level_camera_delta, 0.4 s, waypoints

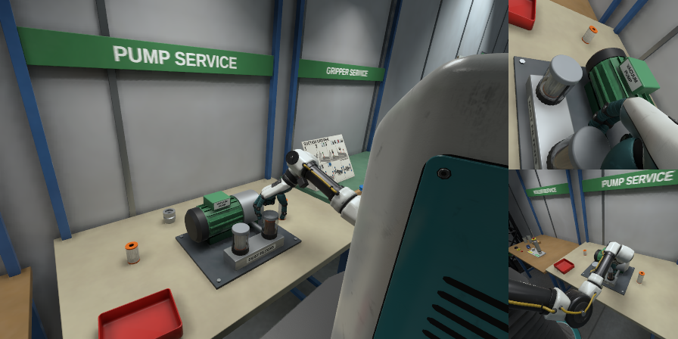R 77 457 761, 1 100 0, -100 1 5, 64, tips 16 7 124, 23 87 126, 6 86 125, -10 40 62, -21 39 56. Base. Camera 593, 1 35 94, 100 -4 0

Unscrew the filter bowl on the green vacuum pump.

R499500500500602501499t500500500i500499500m500500500r500501504l501500503 B500500500
